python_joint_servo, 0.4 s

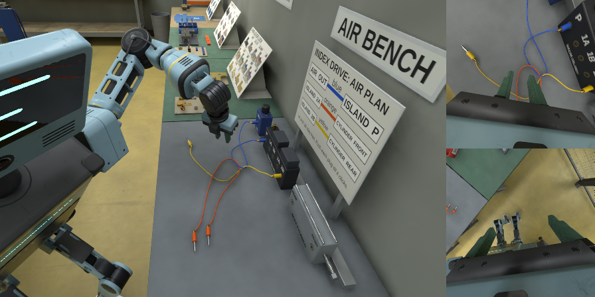R joints 19 146 51 85 144 -108 38, 426 -259 377, 0 0 -100, 0 -100 0, 110. L joints 43 125 -9 117 102 -81 105, 390 533 127, 1 35 -94, 99 -11 -3, 31. Torso joints 263. Base. Camera 653 -138 672, -28 72 -64, 92 39 4
right.servo_j([0.329, 2.542, 0.886, 1.481, 2.505, -1.879, 0.663])
right.gripper.move(0.110)
left.servo_j([0.754, 2.178, -0.161, 2.044, 1.774, -1.417, 1.832])
left.gripper.move(0.031)
torso.move(0.263)
base.move(0.000, 0.000, 0.000)

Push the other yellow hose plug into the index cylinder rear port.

right.servo_j([0.328, 2.541, 0.885, 1.484, 2.504, -1.876, 0.664])
left.servo_j([0.959, 2.216, -0.470, 2.136, 1.773, -1.428, 2.193])
torso.move(0.264)
